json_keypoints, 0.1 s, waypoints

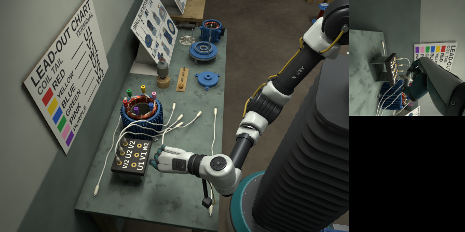R 366 -537 165, -49 -62 -61, 61 -74 28, 1, tips 18 35 106, 19 56 108, 7 45 63, -10 43 56, -22 42 51. Base. Camera 752 -300 911, -58 -28 -77, -44 90 0
{"arm": {"points": [424.6, -462.0, 238.3, 359.9, -529.2, 162.1, 372.7, -544.8, 167.9], "thumb": [17.6, 34.6, 105.9], "index": [18.9, 56.1, 108.4], "middle": [6.7, 45.2, 63.5], "ring": [-9.8, 42.7, 56.4], "little": [-21.5, 41.6, 51.2]}, "base": [0.0, 0.0, 0.000]}

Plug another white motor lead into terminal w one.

{"arm": {"points": [412.3, -493.0, 227.5, 343.6, -572.8, 169.1, 358.6, -586.3, 173.5], "thumb": [17.7, 40.0, 103.3], "index": [19.7, 50.9, 105.7], "middle": [6.8, 45.2, 63.4], "ring": [-9.9, 42.8, 56.2], "little": [-21.2, 41.6, 51.1]}, "base": [-0.1, 0.4, 0.001]}
